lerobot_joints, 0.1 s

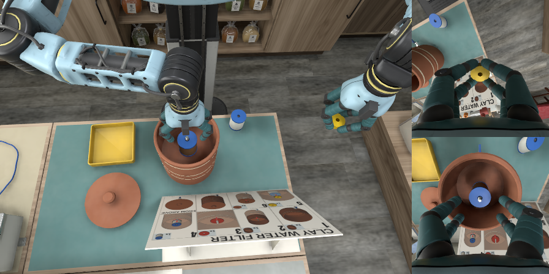R joints 74 24 -81 102 76 -95 -14, 428 -33 266, 0 0 -100, 0 100 0, 63, tips 18 -39 131, 19 39 131, -19 39 131, -19 -40 131. L joints 76 65 -66 107 -93 102 108, 458 301 350, 0 0 -100, 38 93 0, 4, tips 20 8 129, 19 -12 130, -19 -13 130, -19 11 130. Torso joints 864. Base. Camera 686 -19 818, -40 5 -92, 7 100 3
{"right_j1.pos": 74.1, "right_j2.pos": 23.9, "right_j3.pos": -80.7, "right_j4.pos": 101.5, "right_j5.pos": 76.0, "right_j6.pos": -95.5, "right_j7.pos": -14.2, "right_grip.pos": 56, "right_thumb_x.pos": 18.5, "right_thumb_y.pos": -39.5, "right_thumb_z.pos": 130.9, "right_index_x.pos": 18.6, "right_index_y.pos": 39.2, "right_index_z.pos": 130.8, "right_middle_x.pos": -18.6, "right_middle_y.pos": 39.0, "right_middle_z.pos": 130.8, "right_ring_x.pos": -18.6, "right_ring_y.pos": -39.5, "right_ring_z.pos": 131.1, "left_j1.pos": 76.0, "left_j2.pos": 64.5, "left_j3.pos": -66.4, "left_j4.pos": 106.5, "left_j5.pos": -92.7, "left_j6.pos": 101.9, "left_j7.pos": 108.2, "left_grip.pos": 3, "left_thumb_x.pos": 19.9, "left_thumb_y.pos": 8.3, "left_thumb_z.pos": 129.2, "left_index_x.pos": 18.6, "left_index_y.pos": -11.6, "left_index_z.pos": 129.6, "left_middle_x.pos": -18.6, "left_middle_y.pos": -13.0, "left_middle_z.pos": 130.0, "left_ring_x.pos": -18.6, "left_ring_y.pos": 11.3, "left_ring_z.pos": 130.4, "t1.pos": 864.2, "forward.pos": 0.0, "left.pos": 0.0, "turn_left.pos": 0.0}

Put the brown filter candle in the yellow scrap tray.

{"right_j1.pos": 73.8, "right_j2.pos": 24.0, "right_j3.pos": -81.0, "right_j4.pos": 101.5, "right_j5.pos": 75.7, "right_j6.pos": -95.1, "right_j7.pos": -14.3, "right_grip.pos": 56, "right_thumb_x.pos": 18.4, "right_thumb_y.pos": -39.4, "right_thumb_z.pos": 130.9, "right_index_x.pos": 18.6, "right_index_y.pos": 39.6, "right_index_z.pos": 130.8, "right_middle_x.pos": -18.6, "right_middle_y.pos": 39.6, "right_middle_z.pos": 130.8, "right_ring_x.pos": -18.6, "right_ring_y.pos": -40.2, "right_ring_z.pos": 131.1, "left_j1.pos": 76.0, "left_j2.pos": 64.5, "left_j3.pos": -66.4, "left_j4.pos": 106.5, "left_j5.pos": -92.7, "left_j6.pos": 101.9, "left_j7.pos": 108.2, "left_grip.pos": 0, "left_thumb_x.pos": 19.1, "left_thumb_y.pos": 1.1, "left_thumb_z.pos": 126.0, "left_index_x.pos": 18.6, "left_index_y.pos": 0.9, "left_index_z.pos": 124.1, "left_middle_x.pos": -18.6, "left_middle_y.pos": 1.0, "left_middle_z.pos": 123.6, "left_ring_x.pos": -18.6, "left_ring_y.pos": -3.1, "left_ring_z.pos": 123.8, "t1.pos": 864.2, "forward.pos": 0.1, "left.pos": 0.0, "turn_left.pos": 0.0}
